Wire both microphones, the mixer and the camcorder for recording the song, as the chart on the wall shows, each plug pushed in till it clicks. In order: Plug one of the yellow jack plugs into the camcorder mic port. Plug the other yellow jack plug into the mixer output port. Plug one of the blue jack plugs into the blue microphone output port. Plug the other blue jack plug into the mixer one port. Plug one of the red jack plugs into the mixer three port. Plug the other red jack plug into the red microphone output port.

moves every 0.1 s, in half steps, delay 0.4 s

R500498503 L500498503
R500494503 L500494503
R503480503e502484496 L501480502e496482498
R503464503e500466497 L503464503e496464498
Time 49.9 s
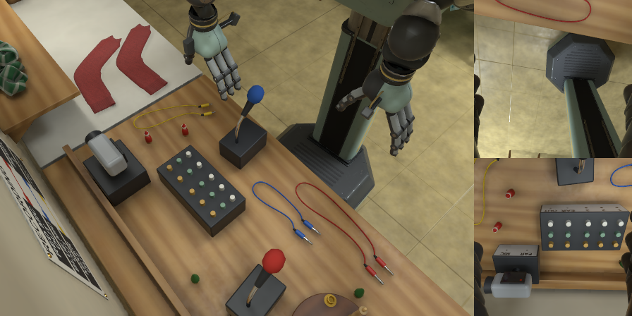C558 R487663413500600500572500430126t500425645i523574647m500574647r477574647e477582485 L576659371500600500428500570126t500576645i523426647m500426647r477426647e647557372

R503452503e502456496 L503452503e494456500
R501446504e503454497 L501446504e497454503
R501450502e502458496 L500450503e496456501
R501458502e502462496 L501458502e493460498
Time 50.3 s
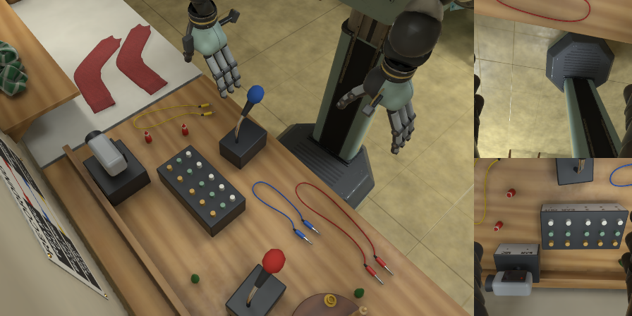C558 R487658413500600500572500430126t500425645i523574647m500574647r477574647e477578485 L576655371500600500428500570126t500576645i523426647m500426647r477426647e647553372

R501460502e502462496 L501460502e493460498
R500464503e500464497 L500464503e493462495
R501480504e499474496 L501478504e491472492
R501494504
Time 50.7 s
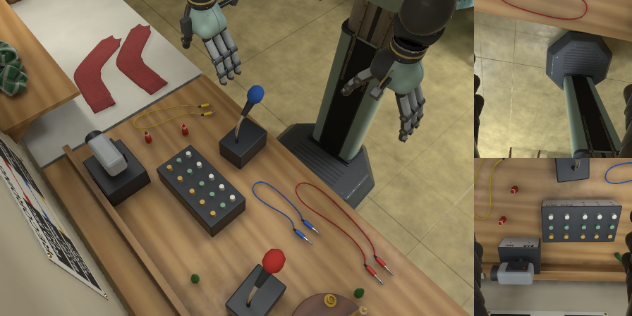C558 R487648413500600500572500430126t500425645i523574647m500574647r477574647e477568485 L576645371500600500428500570126t500576645i523426647m500426647r477426647e647543372

hold
L501498502
hold
hold
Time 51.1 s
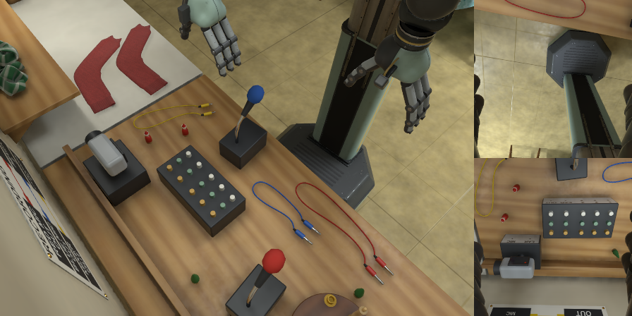C558 R487643413500600500572500430126t500425645i523574647m500574647r477574647e477562485 L576640371500600500428500570126t500576645i523426647m500426647r477426647e646537371

B502500500
B508501501
B516503503
B525505505
B532506506
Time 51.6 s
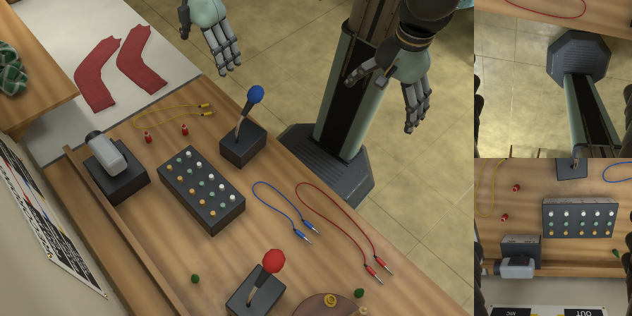C558 R487643413500600500572500430126t500425645i523574647m500574647r477574647e476562485 L576640371500600500428500570126t500576645i523426647m500426647r477426647e646537371

B539507508
B543507508
B547508509
B549509510
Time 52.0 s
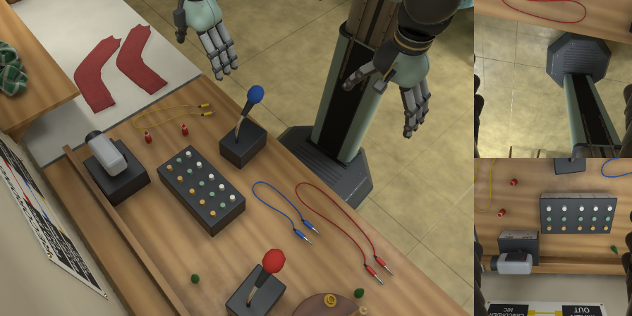C558 R483643406500600500572500431126t500425645i523574647m500574647r477574647e471562474 L573639364500600500427500569126t500576645i523426647m500426647r477426647e642537363

B549509510
B549509509
B549509509
B545508508
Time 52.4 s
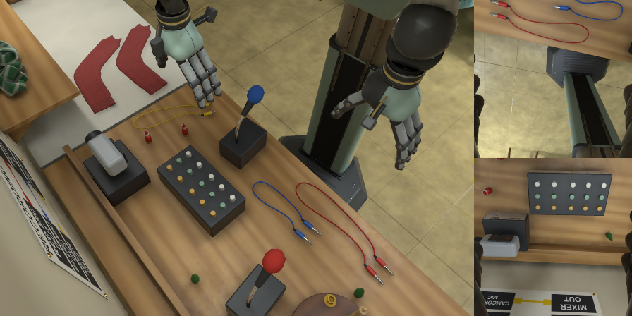C558 R474643385500600500574500433126t500425645i523574647m500574647r477574647e460562453 L565640346500600500426500567126t500576645i523426647m500426647r477426647e634537347

B538506507
B532505506
B525504505
B518503504
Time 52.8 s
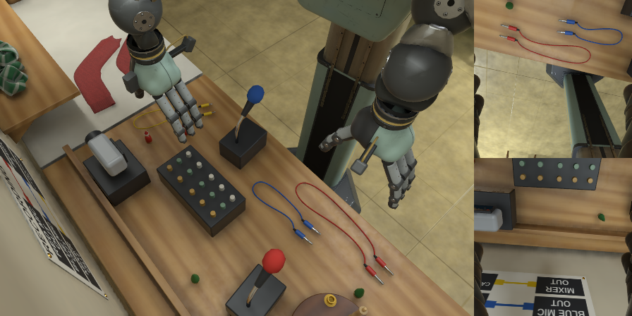C558 R465643363500600500576500435126t500425645i523574647m500574647r477574647e449562432 L557640327500600500424500565126t500576645i523426647m500426647r477426647e626537330

B510502502
hold
hold
hold
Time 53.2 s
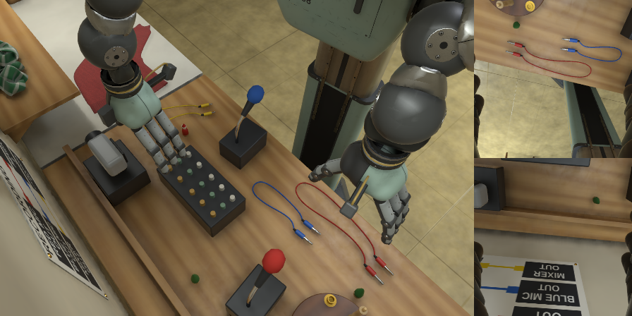C558 R460643350500600500577500437126t500425645i523574647m500574647r477574647e443562420 L552640315500600500423500563126t500576645i523426647m500426647r477426647e623537321

hold
L497500500
hold
hold
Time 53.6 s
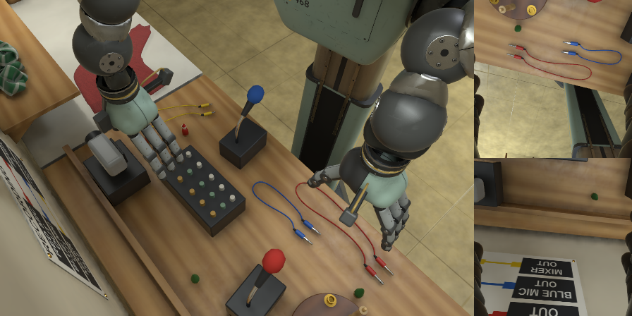C558 R459643349500600500577500437126t500425645i523574647m500574647r477574647e443562419 L552640314500600500423500563126t500576645i523426647m500426647r477426647e622537320

R502498503
hold
hold
Ri500502499r500502499
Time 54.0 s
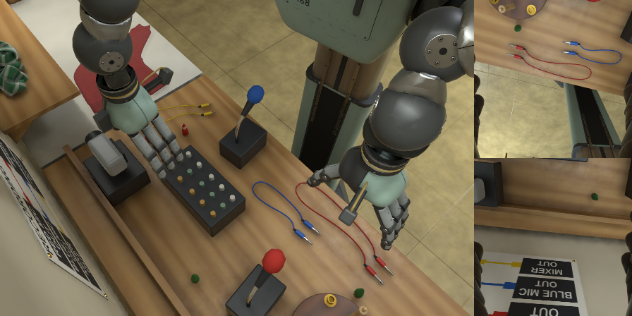C558 R459643348500600500577500437126t500425645i523574647m500574647r477574647e443562419 L551640313500600500423500563126t500576645i523426647m500426647r477426647e622537320

Ri500510496r500510496
Ri500517491r500517491
Ri500516491r500516491
Ri500521486r500521486
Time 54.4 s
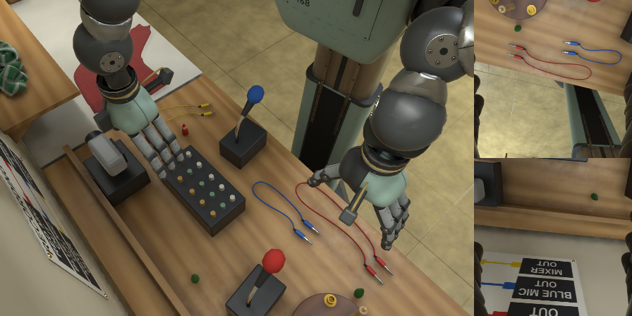C558 R459643348500600500577500437126t500425645i523574647m500574647r477574647e443562419 L552640314500600500423500563126t500576645i523426647m500426647r477426647e622537320

hold
hold
hold
hold
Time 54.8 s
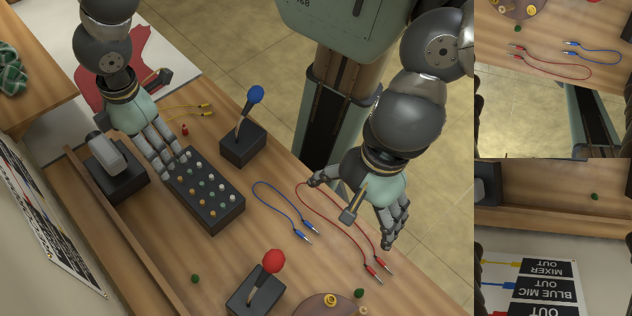C558 R459643348500600500577500437126t500425645i523589639m500574647r477589639e443562419 L551640314500600500423500563126t500576645i523426647m500426647r477426647e622537320

R502510516500492500500t500504500m500497500e497496510
R505524531497482500500t500507500m500493500e493490525
R509542550496468501500t500510500m500490500e487482541
R512558568496456501500t500511500m500490500e482490550
